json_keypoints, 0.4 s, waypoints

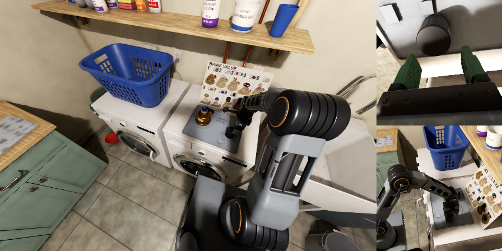R 501 52 93, 0 0 -100, 100 -7 0, 68. Base. Camera 9 189 698, 55 19 -81, 32 -95 0
{"arm": {"points": [500.8, 51.7, 213.3, 457.2, 55.1, 93.3, 544.8, 49.1, 93.4]}, "base": [0.0, 0.0, 0.000]}

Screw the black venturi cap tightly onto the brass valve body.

{"arm": {"points": [499.1, 65.5, 203.3, 454.7, 67.0, 83.5, 542.5, 64.4, 83.1]}, "base": [0.1, 0.0, 0.000]}
